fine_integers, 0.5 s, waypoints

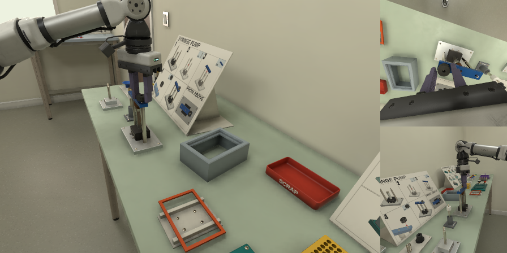R 573 345 164, 0 0 -100, -61 79 0, 34. Base. Camera 483 -264 397, 32 82 -48, 94 -34 3
57276,34498,16374,-10087,29715,26,3444,0,0,0

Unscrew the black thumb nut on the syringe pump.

57219,34527,16446,-5007,31000,100,44,6,22,1
